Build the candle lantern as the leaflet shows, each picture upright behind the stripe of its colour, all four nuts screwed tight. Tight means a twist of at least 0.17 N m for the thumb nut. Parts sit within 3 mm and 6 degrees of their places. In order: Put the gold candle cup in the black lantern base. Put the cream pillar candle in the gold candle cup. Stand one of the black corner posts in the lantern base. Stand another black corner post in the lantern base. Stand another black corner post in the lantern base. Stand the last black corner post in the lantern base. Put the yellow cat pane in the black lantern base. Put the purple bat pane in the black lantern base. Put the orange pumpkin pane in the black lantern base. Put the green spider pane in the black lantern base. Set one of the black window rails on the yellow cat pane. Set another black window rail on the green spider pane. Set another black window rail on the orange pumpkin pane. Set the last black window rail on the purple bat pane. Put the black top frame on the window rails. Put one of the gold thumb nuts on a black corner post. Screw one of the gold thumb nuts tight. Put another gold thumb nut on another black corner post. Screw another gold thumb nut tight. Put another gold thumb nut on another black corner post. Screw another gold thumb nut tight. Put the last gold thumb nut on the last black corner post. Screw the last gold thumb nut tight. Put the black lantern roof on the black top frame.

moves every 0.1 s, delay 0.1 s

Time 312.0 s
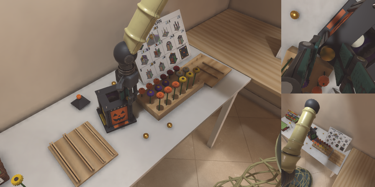C546 R485675413500600500421500561036e550518431

R500485499
R500481500
R500482500
R499489500
hold
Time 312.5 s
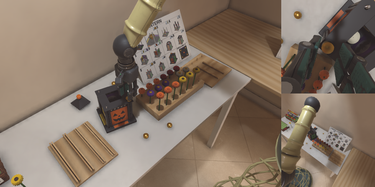C546 R485667413500600500421500561036e553512431

hold
R500500500
B500500501
B500500508
B500500522
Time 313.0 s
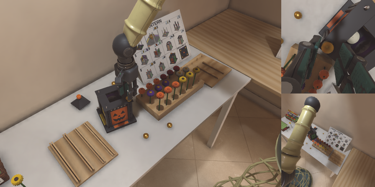C546 R484667411500600500420500560036e552512431

B500500537
R498500497 B500500550
R498500497501499500500 B500500561
B500500568
B500500570
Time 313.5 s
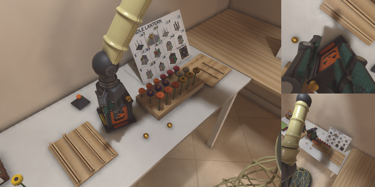C546 R467667379500600500409500542036e530512412

B500500569
B500500564
B500500554
B500500543
R501499501 B500500529
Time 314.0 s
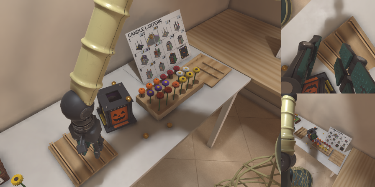C546 R456667340500600501402500521036e510512386

R501499502 B500500513
R501500503
hold
hold
hold
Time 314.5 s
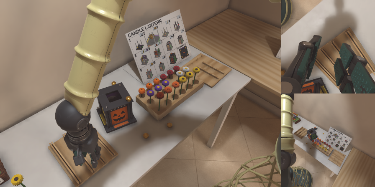C546 R455667337500600500402500519036e509512383

hold
hold
R501500515500494500534
R501500531500487500500
R502501545500482500500
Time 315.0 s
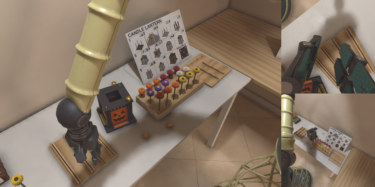C546 R455667343500600501400500510050e510513390

R503501554500479500500
R502500557500478500500
R501498556500477500500
R502499555500477499500
R502500555500477499500
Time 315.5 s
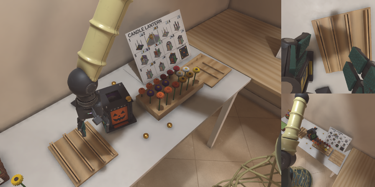C546 R456667373500600500405500468070e517517419

R502500555500477500500
R502499556500477500500e523508544
R503499556501477500500e524510542
R503499554501477500500e526511541
R503499555500477500500e526513539
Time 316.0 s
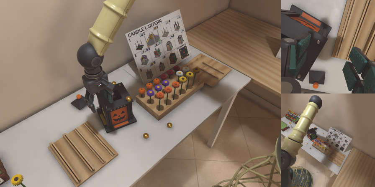C546 R457667404500600500428500430070e530523445

R501499556500477500500
R501501556500477500500
R502502555500477500500
R502501554501477500500
R502502554501477500500
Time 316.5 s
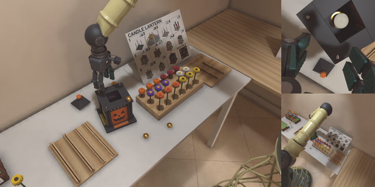C546 R457667435500600500465500406070e544532464

R503511553500477500500
R503520551500479501500
R502529547501481501500
R502535541501482500500
R501539537500483500500
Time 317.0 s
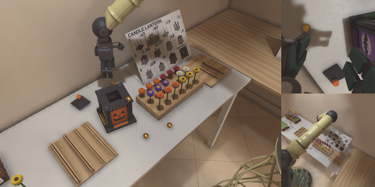C546 R458679462501600500503500400070e551547473

R500539534500485501500
R500535529501488501500
R501528522501490501500
R500514510
R501504502
